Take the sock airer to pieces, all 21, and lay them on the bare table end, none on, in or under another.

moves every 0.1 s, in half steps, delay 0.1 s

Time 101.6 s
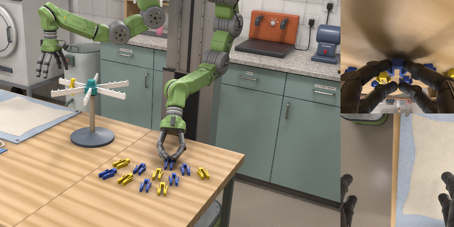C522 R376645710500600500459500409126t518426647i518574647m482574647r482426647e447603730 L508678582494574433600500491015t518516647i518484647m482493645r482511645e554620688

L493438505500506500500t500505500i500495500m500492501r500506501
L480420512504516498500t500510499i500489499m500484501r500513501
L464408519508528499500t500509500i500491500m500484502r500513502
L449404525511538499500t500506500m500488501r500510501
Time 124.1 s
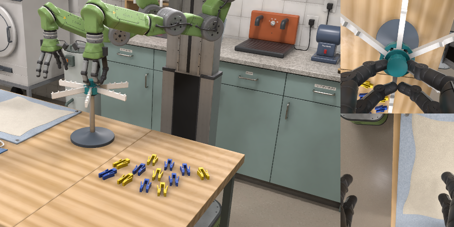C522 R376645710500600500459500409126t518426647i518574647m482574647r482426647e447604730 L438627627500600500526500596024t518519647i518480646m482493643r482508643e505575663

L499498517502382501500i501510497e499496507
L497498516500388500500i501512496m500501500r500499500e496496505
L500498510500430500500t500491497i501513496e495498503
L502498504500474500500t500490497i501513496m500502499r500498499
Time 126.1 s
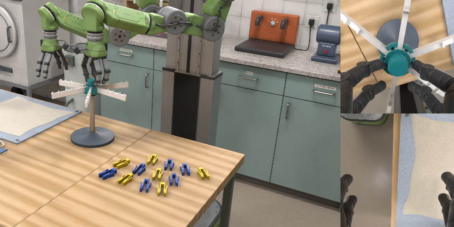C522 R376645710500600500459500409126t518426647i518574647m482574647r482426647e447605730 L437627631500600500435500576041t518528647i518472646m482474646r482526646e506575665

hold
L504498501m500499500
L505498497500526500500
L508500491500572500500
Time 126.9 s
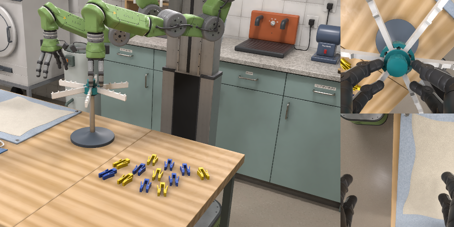C522 R376645710500600500459500409126t518426647i518574647m482574647r482426647e447604730 L438627628500600500508500600041t518528647i518472646m482472647r482528646e505580663

L494498485499616502500
L492498488500616500500
Re498498499 L489498491500618500500e480514486
L488500493500618500500
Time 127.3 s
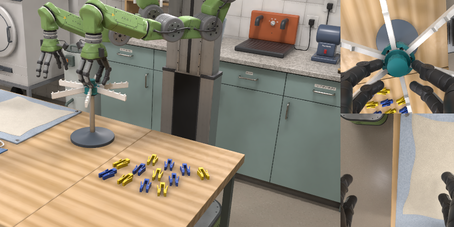C522 R376645710500600500459500409126t518426647i518574647m482574647r482426647e447604730 L436627624500600500581500558041t518528647i518472646m482472647r482528646e502582660

L487500497500618500500
L486496501499618502500
L488498506499618502500
L488498508500618500500
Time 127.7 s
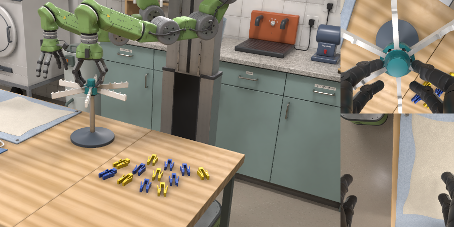C522 R376645710500600500459500409126t518426647i518574647m482574647r482426647e447604730 L432627624500600500597500475041t518528647i518471646m482472647r482528646e498585659

L488498511500618500500
L490498515499616502500
L495498516499616502500
L499498517500618500500
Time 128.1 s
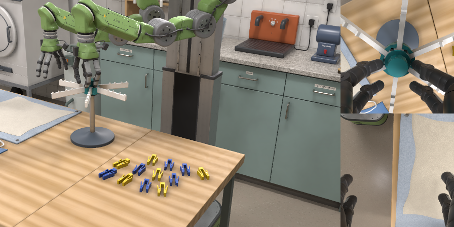C522 R376645710500600500459500409126t518426647i518574647m482574647r482426647e447604730 L429627626500600500553500415041t518528647i518471646m482472647r482528646e496586659

L502498520500618500500
L506500521500616500500e502504510
L510500519500616500500
L513498516499618502500
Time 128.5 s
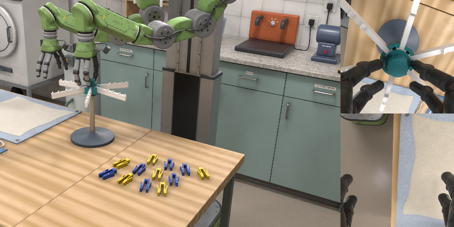C522 R376645710500600500459500409126t518426647i518574647m482574647r482426647e448603730 L429627630500600500459500409041t518528647i518471646m482472647r482528646e496588662

L517500514500618500500
L518498510500618500500
L521498506500618500500
L522498502500616500500
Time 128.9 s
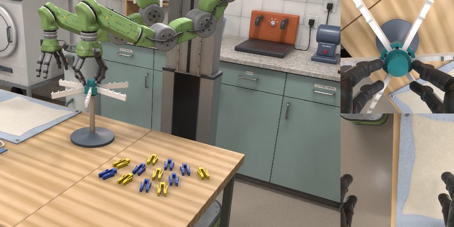C522 R376645710500600500459500409126t518426647i518574647m482574647r482426647e448603730 L432627632500600500407500463041t518528647i518471646m482472647r482528646e498592663

L517498501500590500500
L510498500500544500500
L504498501500512500500
hold
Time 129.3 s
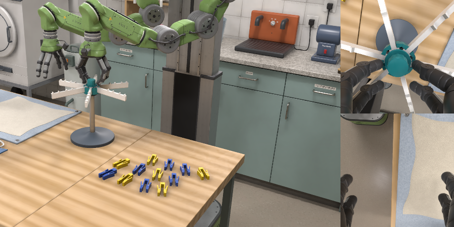C522 R376645710500600500459500409126t518426647i518574647m482574647r482426647e448603730 L434627632500600500403500525041t518528647i518471646m482472647r482528646e500593663

hold
Lt500494500i500505501m500505500r500495500
L504496501t500489500i500510501m500511500r500489500
Lt500498500i500502500m500503500r500497500
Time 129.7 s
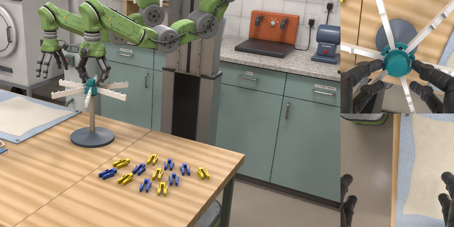C522 R376645710501600500459500409126t518426647i518574647m482574647r482426647e448603730 L434627632500600500403500525035t518525647i518474647m482474647r482525646e500593663

Re498502499 L504500501t500493498i500510497m500510497r500490497e502492501
Lt500499500i500505500m500504500r500497500
L503498503500492500500t500495499i500506499m500505499r500495499
L496498502500452500500t500491497i500512496m500509497r500491497
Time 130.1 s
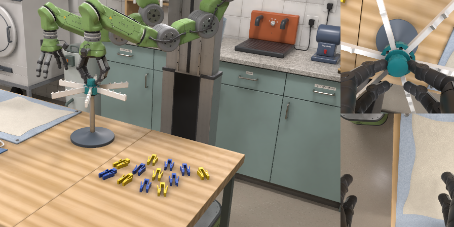C522 R376645710500600500459500409126t518426647i518574647m482574647r482426647e447603730 L434627632500600500403500525025t518521647i518480646m482483645r482517645e500592663

L489500501500408500500t500485494i500518492m500516493r500484493
L486498499500386500500i500518493
L487498494500382500500t500485495i500519493m500509497r500491497
L489498491499382502500m500506498r500494498
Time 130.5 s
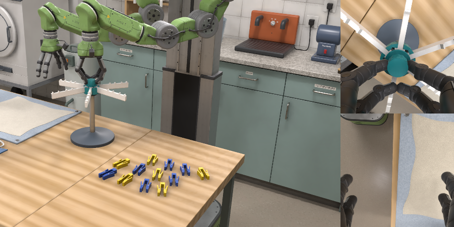C522 R376645710500600500459500409126t518426647i518574647m482574647r482426647e447604730 L431627632500600500409501459022t518519646i518481646m482494641r482506641e498586663

L492498488499382502500m500505498r500495498
L496498486500382500500t501487495i500517494m500504499r500496499
L497498485500384500500t501488496i500515495m500502500r500498500
L503498484500382500500t500489496i500514495m500501500r500499500
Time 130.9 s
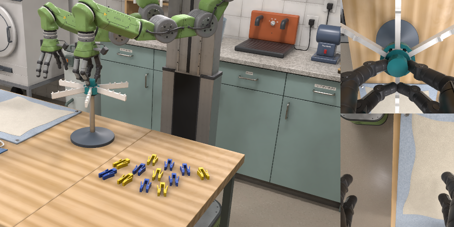C522 R376645710500600500459500409126t518426647i518574647m482574647r482426647e448604730 L429627630500600500462500407022t518519647i518481646m482494642r482506642e497582662

L505498484499382502500t500490497i500513496m500499500r500501500
L510498485499384502500t500491497i500511496m500498500r500502500
L513498487500382500500t500492497i500510497
L517498488500382500500m500498501r500502501
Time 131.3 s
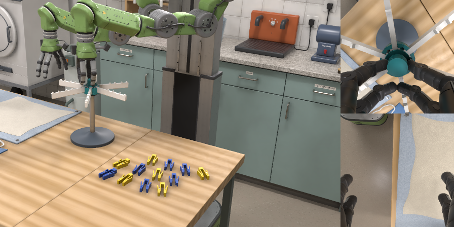C522 R376645710500600500459500409126t518426647i518574647m482574647r482426647e448604730 L430627625500600500556500417023t518519647i518481646m482492643r482508643e498576660

L518498491500382500500m500499501r500501501
L519498495500382500500t500491497i500512496m500501500r500499500e513494500
L521498499500384500500
L522498502500384500500e515504504
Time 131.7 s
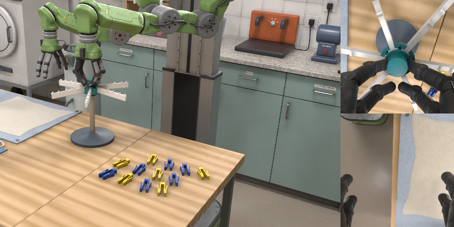C522 R376645710500600500459500409126t518426647i518574647m482574647r482426647e447604730 L432627624500600500598500479023t518519647i518480646m482491643r482509643e500574660

L521498506500382500500e513506506
Re498502499 L520498511500382500500e513502506
L517500514500382500500e512504507
L513498516500382500500t501492497i500511497m500499500r500501500e509506508
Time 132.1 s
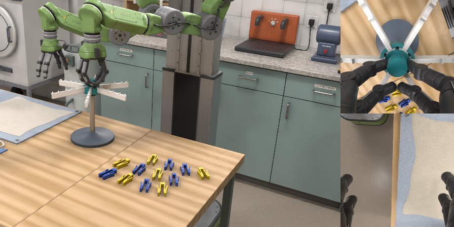C522 R376645710500600500459500409126t518426647i518574647m482574647r482426647e447604730 L436627624500600500579500561023t518519647i518480646m482492643r482508643e504574661

Re498502499 L512498517500382500500e506500508
L506498518500382500500e504502508
L503500518502382501500e502502507
L499498517502382501500e498500506
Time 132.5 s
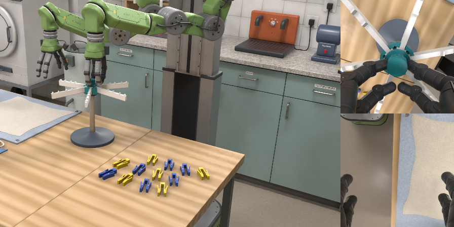C522 R376645710500600500459500409126t518426647i518574647m482574647r482426647e447604730 L438627628500600500493500600023t519519647i518480646m482491643r482509643e506575664

L496498517500390500500t500491497i500512496m500501500r500499500
L497500510500430500500
L502500504500474500500
hold
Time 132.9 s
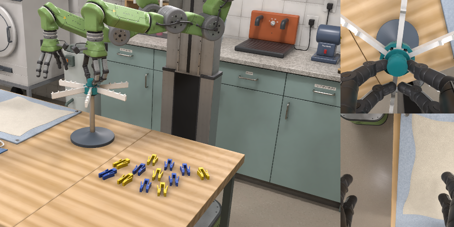C522 R376645710500600500459500409126t518426647i518574647m482574647r482426647e447604730 L437627631500600500437500577023t518519647i518480646m482492643r482508643e506574665

hold
Lt500493498i500509498
L504498501t500498499i500503499
Lt500501500i500499500m500499500r500501500
Lt500501500i500499500m500498500r500502500
Lt500501500i500498500m500497500r500503500
Lt500502500i500497500m500497500r500503500
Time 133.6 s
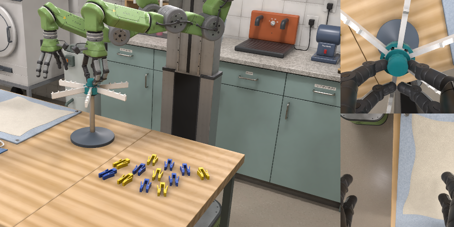C522 R376645710500600500459500409126t518426647i518574647m482574647r482426647e447604730 L437627631500600500435500576026t518521647i518479646m482491643r482509643e506574665

Lt500506500i500494500m500492501r500508501
Lt500507500i500493500m500486503r500514503
Li500496500m500486503r500514503
Lt500502500i500498500m500490502r500510502
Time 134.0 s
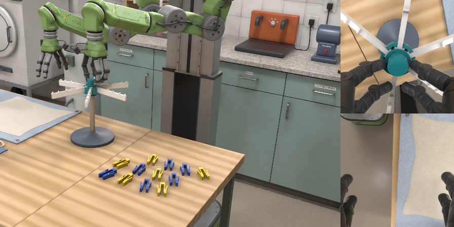C522 R376645710500600500459500409126t518426647i518574647m482574647r482426647e447604730 L437627631500600500435500576037t518527647i518474646m482483644r482517644e506574665

Lm500494501r500506501
hold
hold
hold
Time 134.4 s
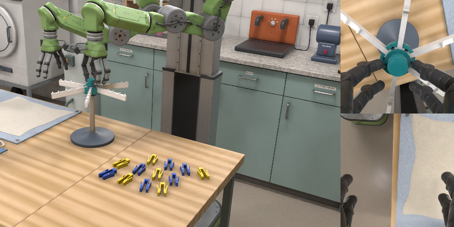C522 R376645710500600500459500409126t518426647i518574647m482574647r482426647e447604730 L437627631500600500435500576041t518529647i518472647m482472646r482528646e506574665

Lm500499500r500501500
hold
L503498500500508500500
L505498494500548500500
L510500488500592500500
L508500484502614501500e496524489
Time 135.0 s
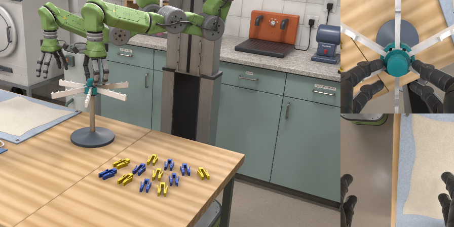C522 R376645710500600500459500409126t518426647i518574647m482574647r482426647e447604730 L437627629500600500465500594041t518529647i518472647m482472646r482528646e506575664

Re500494500 L505500484500618500500e493528487
Re500490500 L501498483500616500500e489522486
L497496485500616500500
L494498488500618500500
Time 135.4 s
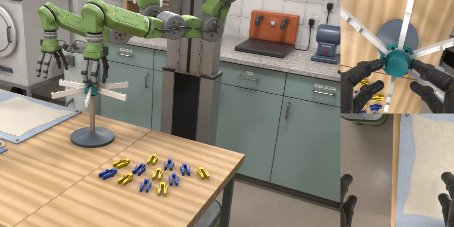C522 R376645710500600500459500409126t518426647i518574647m482574647r482426647e448603730 L437627626500600500549500587041t518529647i518472647m482472646r482528646e504580662

L492498488499618502500
L489500491499618502500
L487498494500618500500
L486498499500618500500
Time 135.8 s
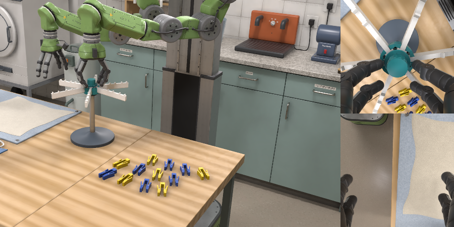C522 R376645710500600500459500409126t518426647i518574647m482574647r482426647e448603730 L435627624500600500596500529041t518529647i518472647m482472646r482528646e501582660

L485498503500618500500
L487498507500618500500
L488498511499616502500
L491498514499616502500
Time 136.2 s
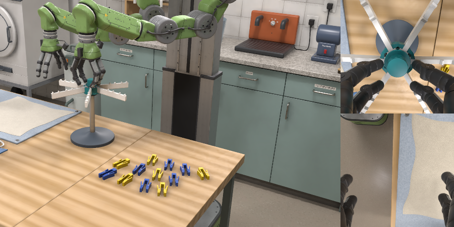C522 R376645710500600500459500409126t518426647i518574647m482574647r482426647e448603730 L431627624500600500583500445041t518529647i518472647m482472646r482528646e497583659

L493498515500616500500
L496498517500616500500
L500498518500618500500
L505498519500618500500
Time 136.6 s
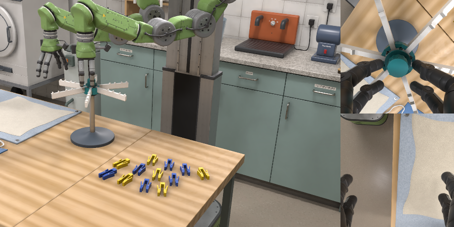C522 R376645710500600500459500409126t518426647i518574647m482574647r482426647e448603730 L429627628500600500501500400041t518529647i518472647m482472646r482528646e496586661

L508498519500618500500e504506508
Re498500499 L512500517500618500500e511498509
L514498514500616500500
L518500512500616500500
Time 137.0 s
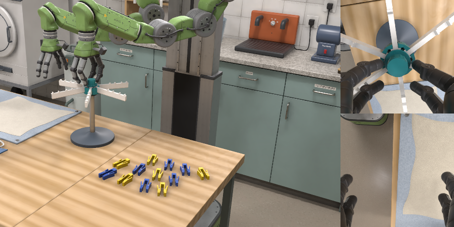C522 R376645710501600500459500409126t518426647i518574647m482574647r482426647e448603730 L430627631500600500432500427041t518529647i518472647m482472646r482528646e497587662

L519498508500618500500
L520498504500618500500
L520498501500610500500
L514500501500568500500
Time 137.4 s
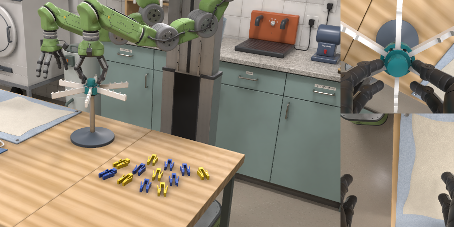C522 R376645710501600500459500409126t518426647i518574647m482574647r482426647e448603730 L433627632500600500400500505041t518529647i518472647m482472646r482528646e499591663

L507498501500524500500
L504498501
L503498503500500500500
R503496500 L503496503t500496500i500503500m500503500r500498500
